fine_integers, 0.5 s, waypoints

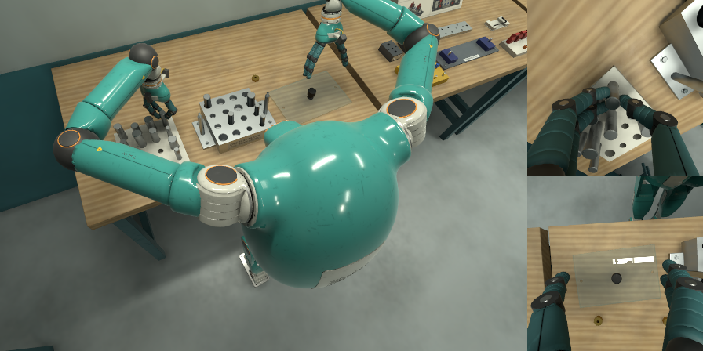R 372 -273 1047, -34 1 -94, 2 100 0, 126, tips 0 -75 146, 12 74 147, -12 74 147. L 466 275 945, 0 0 -100, -71 -70 0, 10, tips 0 13 145, 12 -15 146, -12 -14 146. Base. Camera -211 302 1771, 37 -26 -89, -43 -90 8
37150,-27302,104695,-218,-27899,-71,12610,0,-7491,14558,1151,7365,14673,-1152,7365,14673,46586,27487,94481,28973,-12079,-28,1041,0,1311,14485,1151,-1463,14602,-1151,-1417,14625,0,0,0

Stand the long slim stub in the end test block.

37086,-27336,104828,-207,-27950,-38,12610,0,-7487,14559,1151,7361,14675,-1151,7361,14675,46158,26584,99481,29019,-12115,21,0,0,238,14057,1152,-613,14299,-1152,-529,14338,-58,19,-1
